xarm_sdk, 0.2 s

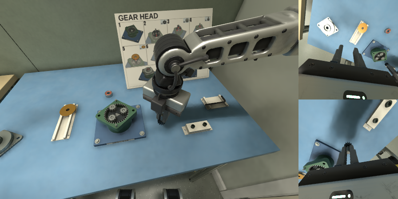R 330 -43 71, 0 0 -100, -57 -82 0, 11. L 319 365 226, 0 0 -100, 43 -90 0, 33. Base. Camera 118 -1 394, 66 0 -75, -1 -100 0
right.set_servo_cartesian([330.3, -43.5, 70.6, -179.9, -0.2, -34.4])
right.set_gripper_position(83)
left.set_servo_cartesian([319.2, 364.8, 226.4, 179.9, 0.1, 25.3])
left.set_gripper_position(251)
base.move(0.0, 0.0, 0.0)

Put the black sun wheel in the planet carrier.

right.set_servo_cartesian([333.5, -4.7, 101.5, -179.9, -0.1, -33.6])
right.set_gripper_position(11)
left.set_servo_cartesian([319.1, 364.8, 226.4, 179.8, 0.1, 25.3])
base.move(-0.2, 0.0, 0.0)
